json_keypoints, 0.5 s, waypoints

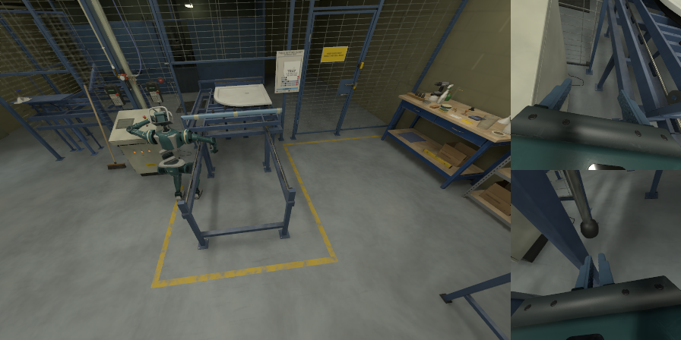R 497 -318 436, 71 47 -53, 55 -83 -1, 11. L 455 257 970, 82 -1 -57, 0 -100 2, 85. Base. Camera -1708 -1097 2012, 74 4 -67, 2 -100 -3
{"right": {"points": [412.1, -374.9, 498.7, 488.4, -305.3, 435.7, 505.4, -331.0, 435.5]}, "left": {"points": [356.7, 258.3, 1038.7, 455.3, 204.4, 971.2, 455.5, 309.7, 969.5]}, "base": [0.0, 0.0, 0.000]}

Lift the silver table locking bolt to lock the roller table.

{"right": {"points": [448.2, -351.1, 461.5, 524.8, -282.0, 398.2, 541.7, -307.8, 398.0]}, "left": {"points": [356.8, 258.3, 1038.9, 455.4, 204.4, 971.4, 455.6, 309.7, 969.7]}}
